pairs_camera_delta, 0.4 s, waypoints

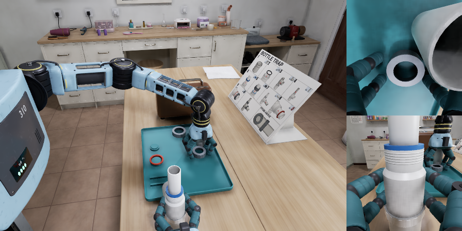R 4 235 583, -17 -54 82, 99 -10 14, 40, tips 19 -28 130, 19 28 130, -19 28 131, -19 -27 130. L 99 137 856, 1 83 56, 97 -14 21, 54, tips 19 35 131, 19 -35 131, -19 -35 131, -19 35 131. Base. Camera 608, -1 -83 -55

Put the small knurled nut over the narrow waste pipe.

R: position x=+0 y=+0 z=+0 grip=-15 thumb thumb_x=+0 thumb_y=+16 thumb_z=-4 index index_x=+0 index_y=-26 index_z=-8 middle middle_x=+0 middle_y=-25 middle_z=-8 ring ring_x=+0 ring_y=+25 ring_z=-8 | L: position x=+1 y=+0 z=+1 rotation rx=-0.3 ry=+0.2 rz=+0.1 grip=-23 thumb thumb_x=+0 thumb_y=-12 thumb_z=+0 index index_x=+0 index_y=+12 index_z=+0 middle middle_x=+0 middle_y=+12 middle_z=+0 ring ring_x=+0 ring_y=-12 ring_z=+0 | base forward=+0 left=+0 turn_left=+0.0
